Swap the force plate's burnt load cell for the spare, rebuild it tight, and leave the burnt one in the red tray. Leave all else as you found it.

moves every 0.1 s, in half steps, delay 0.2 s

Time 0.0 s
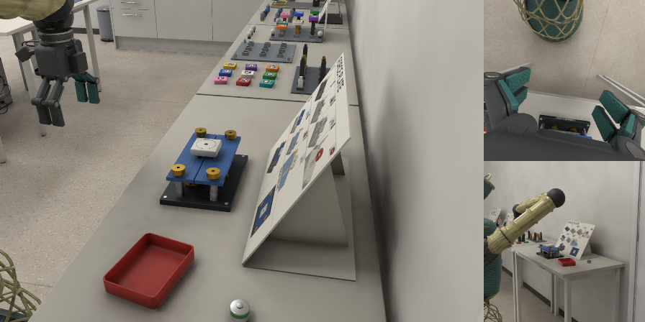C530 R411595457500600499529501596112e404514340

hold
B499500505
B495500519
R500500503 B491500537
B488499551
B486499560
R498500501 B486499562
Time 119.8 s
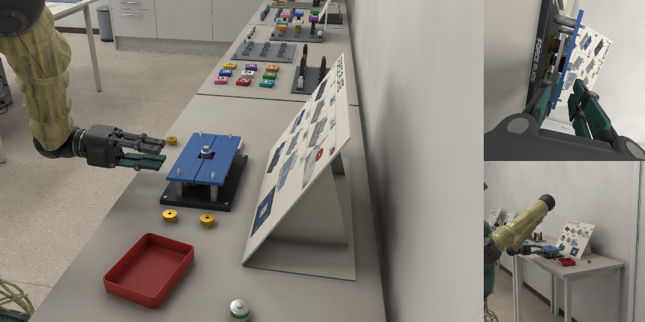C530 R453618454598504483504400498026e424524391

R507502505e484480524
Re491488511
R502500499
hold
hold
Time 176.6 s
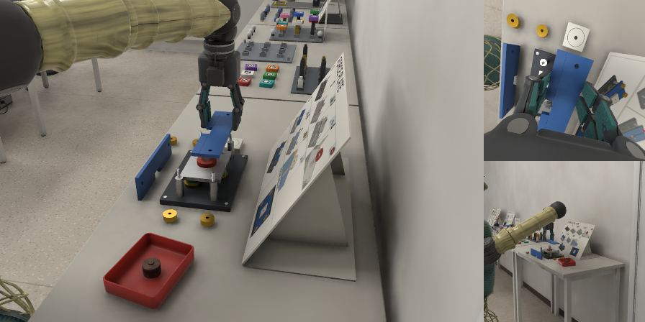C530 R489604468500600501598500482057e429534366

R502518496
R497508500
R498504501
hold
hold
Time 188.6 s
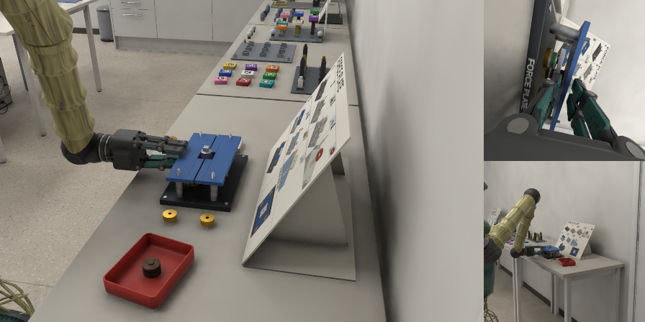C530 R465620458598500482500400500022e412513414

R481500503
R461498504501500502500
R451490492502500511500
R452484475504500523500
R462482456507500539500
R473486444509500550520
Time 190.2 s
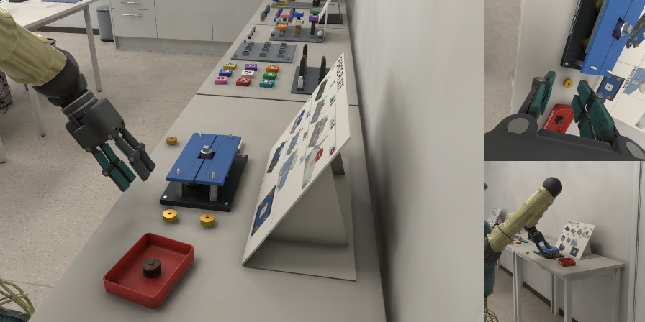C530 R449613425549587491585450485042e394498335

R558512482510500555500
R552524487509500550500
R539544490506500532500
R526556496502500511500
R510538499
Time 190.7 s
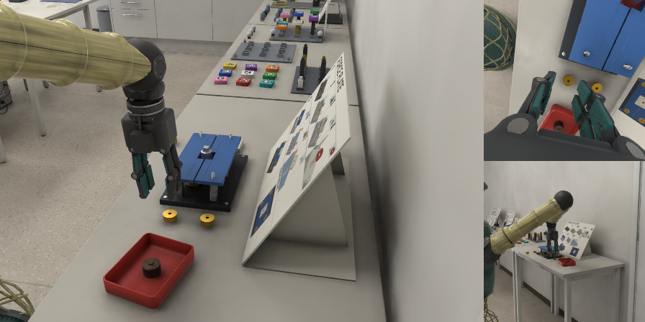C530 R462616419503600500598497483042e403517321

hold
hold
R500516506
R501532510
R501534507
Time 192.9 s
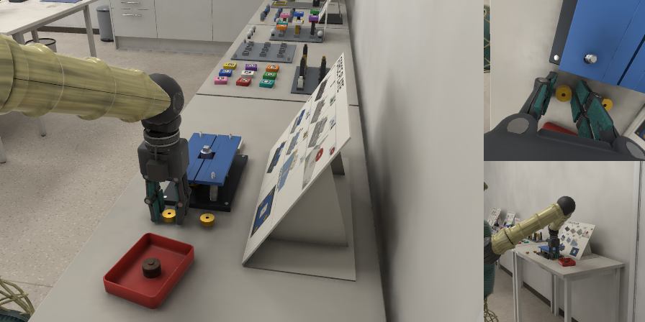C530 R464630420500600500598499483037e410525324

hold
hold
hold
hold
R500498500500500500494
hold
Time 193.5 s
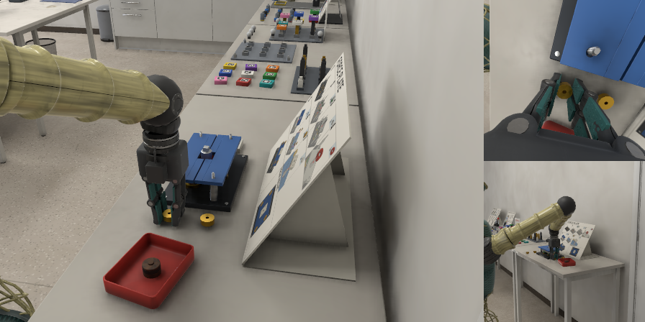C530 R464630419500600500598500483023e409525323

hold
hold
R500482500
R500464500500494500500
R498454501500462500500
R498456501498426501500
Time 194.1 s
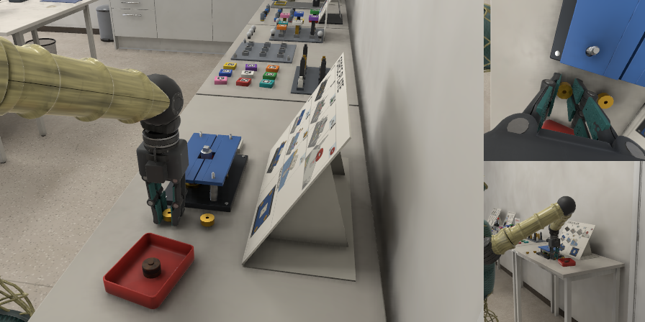C530 R464629419500600500598500483023e409525322

R500458500498410501500
R500456500500406500500
R500454503500406500500
R501456504499406498500
R503460513499406498500
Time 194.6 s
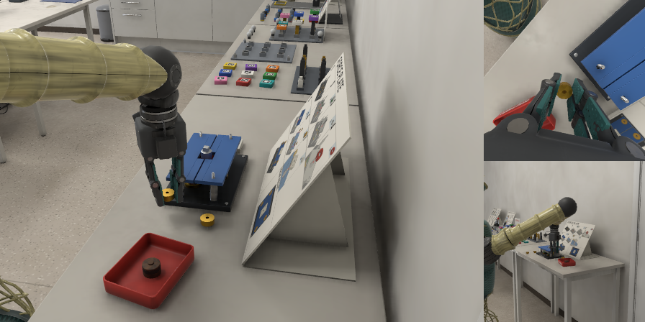C530 R464617418500600500589500545023e407527317

R503464521500406500500
R506476532498406501500
R508488540500408500500
R510496545499408498500
R508500543499406498500
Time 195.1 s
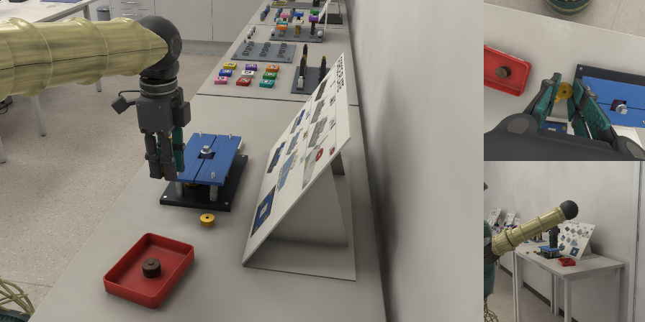C530 R465606423500600500520500598023e410532317

R507504542500408500500
R509510537500416500500
R506512522500448500500
R499512508502482499500
R498510501
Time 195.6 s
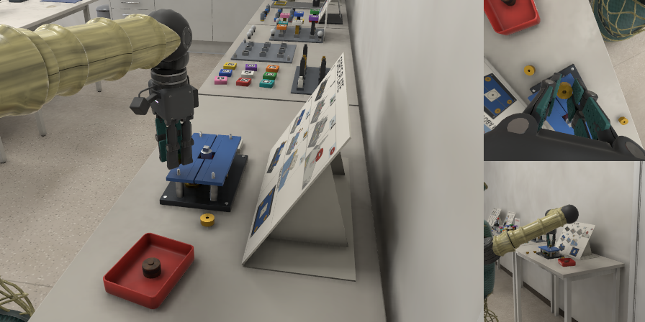C530 R468607434499600500439500579023e418539325

R500506500
R500504500
hold
hold
hold
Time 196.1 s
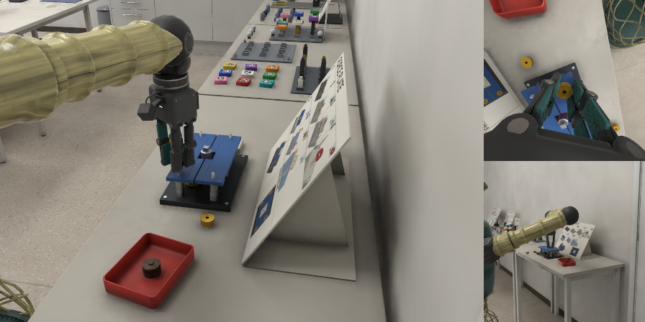C530 R468609435500600501433499574023e419540326

R498502501
R500504500
R500508500
R500512500
R498514501
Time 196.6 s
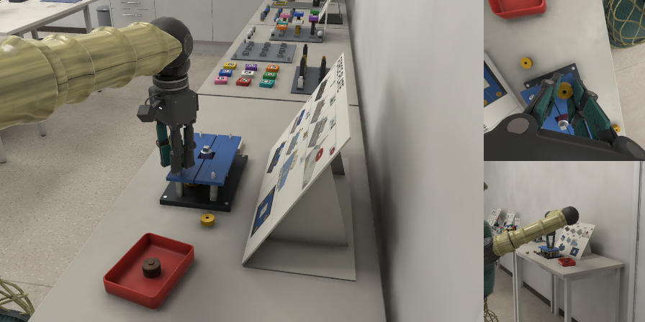C530 R468610435500600501433500574023e419541326

R498512501500508500500
R500508500500544500500
R500502503500582500500
R498500501500600500500
R498500501501604502500
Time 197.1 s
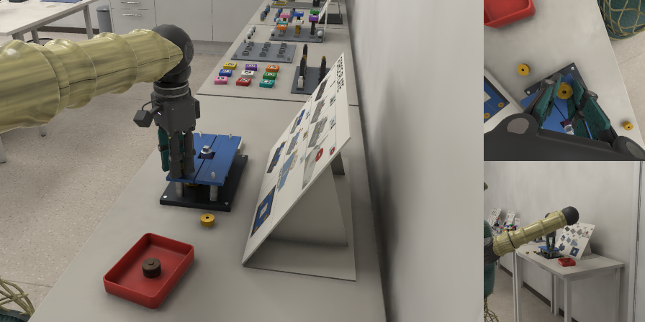C530 R468613435500600500452500588023e419541326

R498500501501606502500
R498500501501606502500
R498500501501604502500
R498500501501604502500
R498500501501604502500
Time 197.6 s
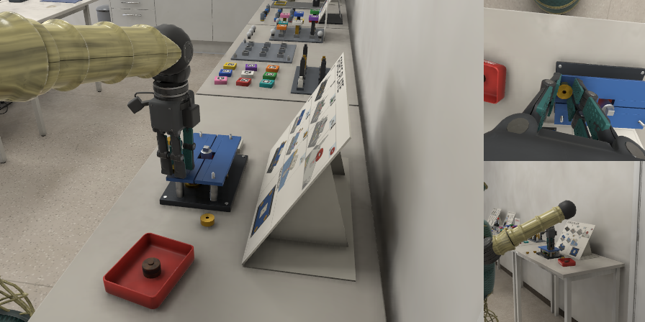C530 R468613435500600500547500588023e416532329

R498500501500604500500
R498500501500606500500
R498500501501608502500
R498500501501610502500
R498500501500610500500e478450532
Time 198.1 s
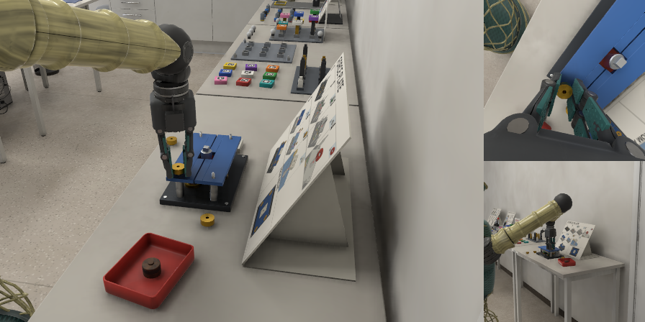C530 R468613435500600500600500508023e413521334

R498500501500610500500
R498502501500610500500
R498502501500610500500e475448545
R498502501501610502500
R498502501501608502500
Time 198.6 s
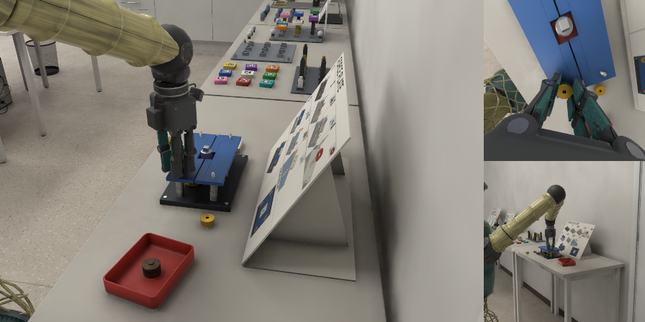C530 R468613435500600500557500418023e407509343

R498502501500608500500e469448559
R498502501500610500500
R498502501500610500500
R498502501500610500500e466454574
R498502501498610501500
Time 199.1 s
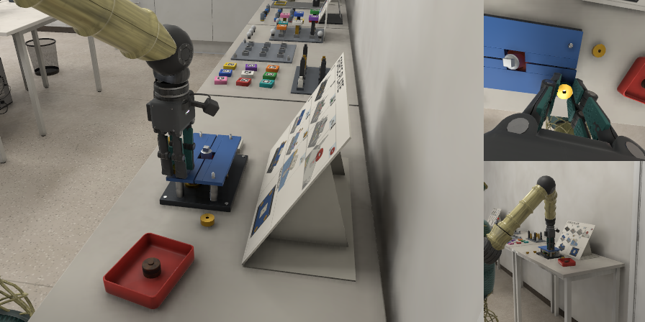C530 R468613435500600500458500409023e399495357

R498502501498610501500
R498502501500608500500e463466585
R498502501500584500500
R498502501498540501500
R498502501498510501500
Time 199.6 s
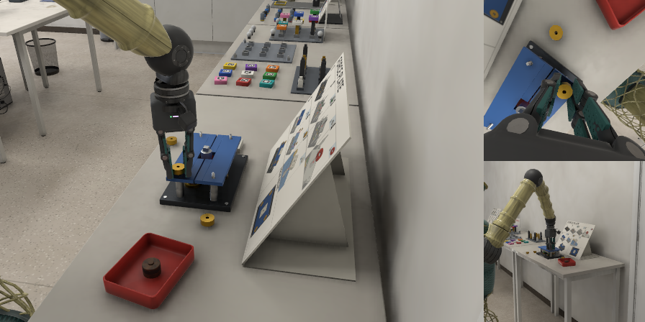C530 R468613435500600501401500488023e390484377

hold
hold
R500500500500500500500
hold
hold
hold
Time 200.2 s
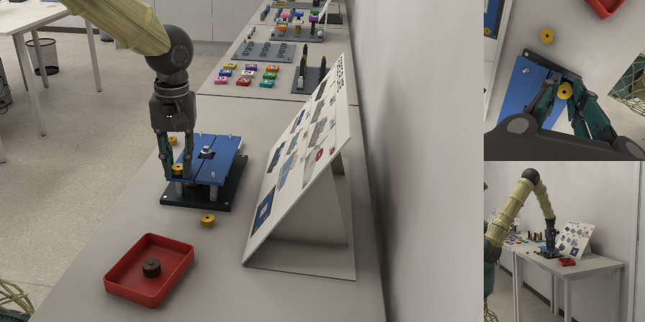C530 R468613435500600500400500500023e388483381

R498500501500492500510e505504488
R498502501500482500500e517512467
R498502501500454500500e527524440
R501500502500426500500
R500500500500410500500
R498498501500400500500
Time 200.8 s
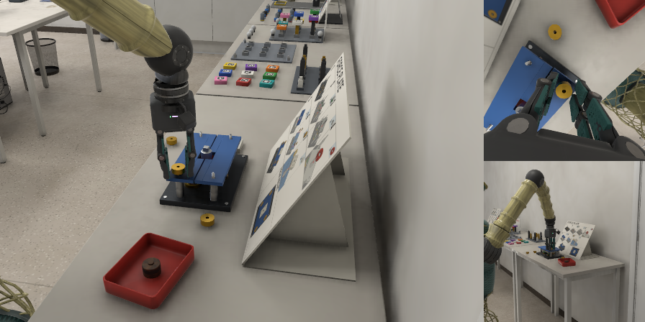C530 R468613435500600500403500474033e391486374

R498500501500394500500
R502500499500392500500e533544437
R500500500500392500500
R498500501500392500500
R500500500500392500500
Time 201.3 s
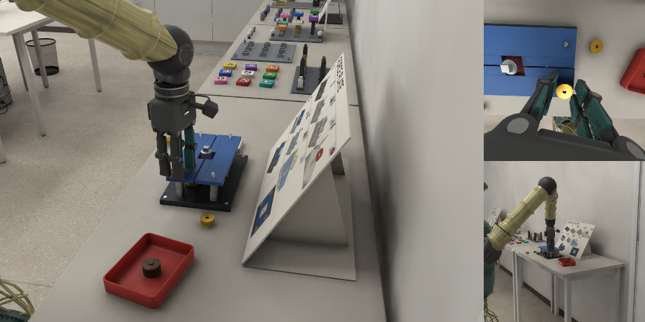C530 R468613435500600500467500406033e400496355

R501500502500392500500
R500500503500392500500
R498500501500392500500e521546463
R500502500500392500500
R500500500500390500500
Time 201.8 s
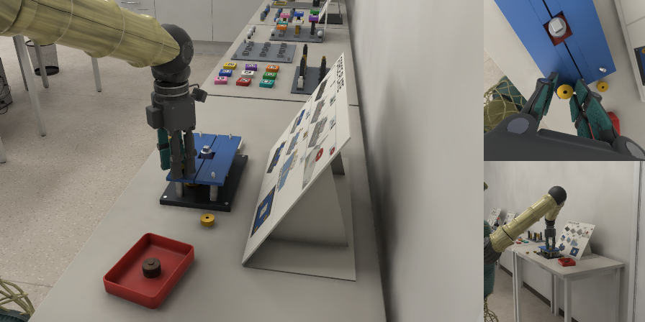C530 R468613435500600500564500423033e408511341

R500500500500392500500
R500500500500392500500
R500500500500392500500
R500500500499394498500
R498502501499396498500
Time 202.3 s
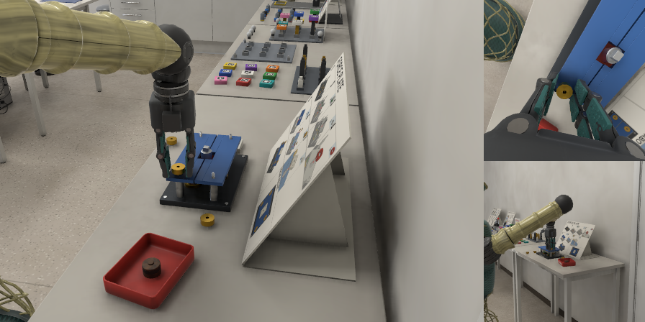C530 R468613435500600500599500516033e413523333

R498500501500398500500
R500500500500398500500
R501500502500396500500
R498500501500396500500
R500500500499396498500
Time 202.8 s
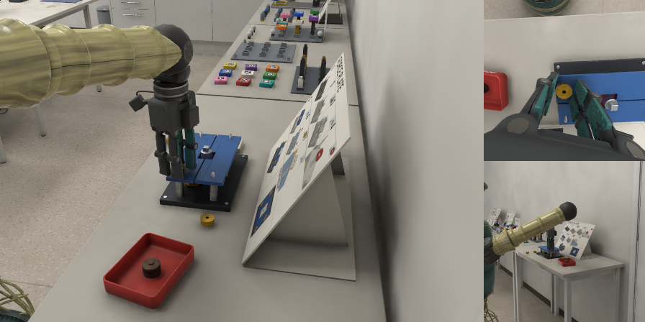C530 R468613435500600500541500591033e417534328

R500500500499408498486
R500500503500450500500
R498500501500502500500
R498500501500554500500
R498500501500588500500
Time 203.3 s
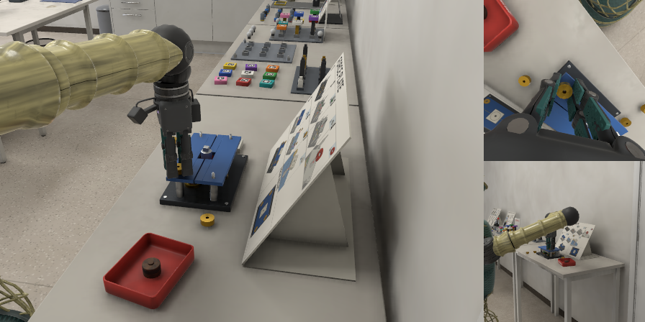C530 R468613435500600501472499596024e419541326

R498500501501602502492
R498500501501604502500
R498500501501604502500
R498500501501604502500
R498500501501604502500
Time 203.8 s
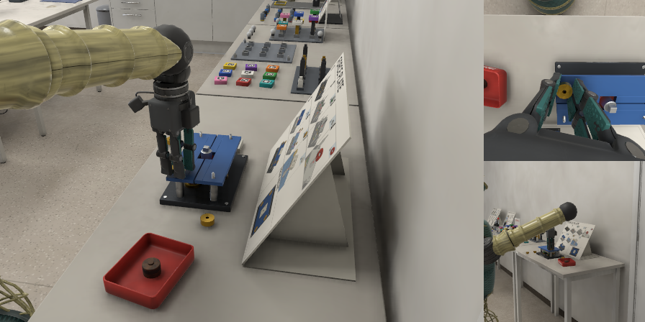C530 R468613435500600500553500585024e417534328

R498500501500604500500
R498500501500604500500
R498500501501606502500e483454526
R498500501501608502500
R498500501500610500500
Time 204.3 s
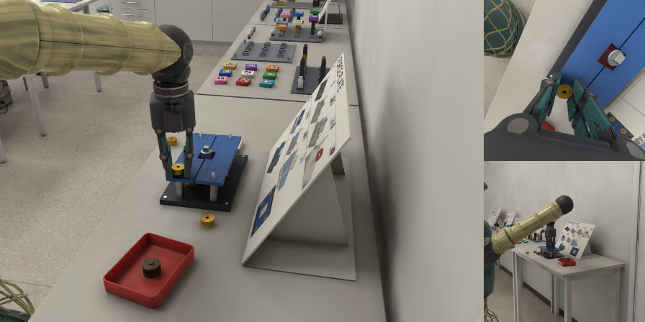C530 R468613435500600500600500502024e414524332

R498500501500610500500
R498500501500608500500
R498500501501608502500
R498500501501610502504
R498500501501610502500
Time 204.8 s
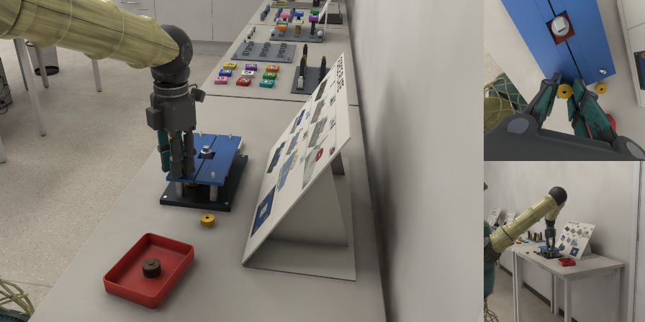C530 R468613435500600500552500415024e408511340

R498500501498608501500e472448556
R498500501498608501500
R498500501500608500500
R498500501500608500500
R498500501498608501500e465452575
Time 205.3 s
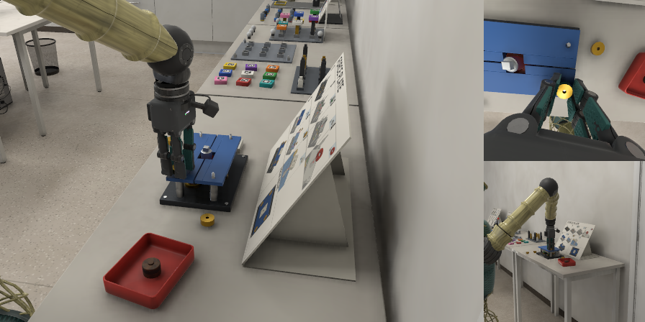C530 R468613435500600500453500412024e401498353

R498500501498608501500
R498500501498608501510
R498500501498572501509
R498500501497522500500e499498508
R500498500499470498500e520520456
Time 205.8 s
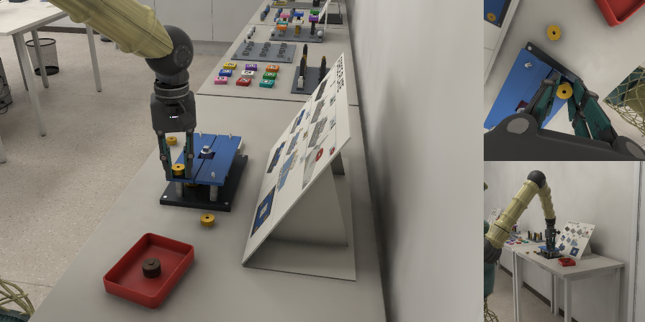C530 R468613435500600501400500491032e392487371

R502500499500432500500
R502500499500410500500
R500500503500398500500
R498500501500394500500
R502500499500392500500
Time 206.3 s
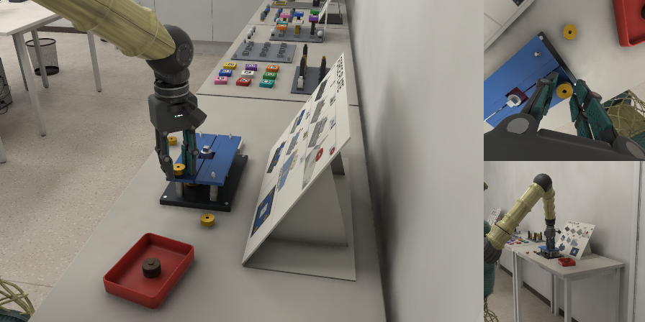C530 R468613435500600500416500445033e397492362

R500500500500392500500
R498500501500392500500e526546454
R500500500499394498500
R500500500499402498500
R500500500500406500500e515530474
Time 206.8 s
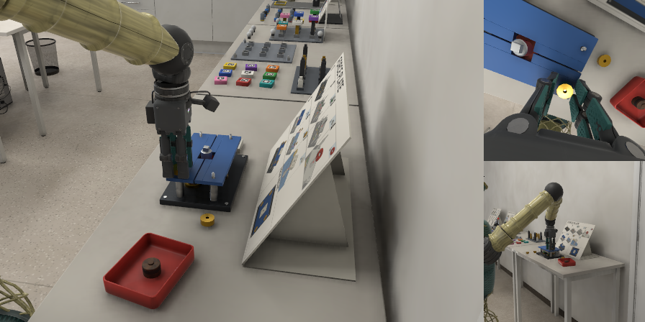C530 R468613435500600500504500400033e405505346

R498500501500402500500
R498500501500396500500
R500502500500392500500
R502500499500392500500
R498500501500392500500
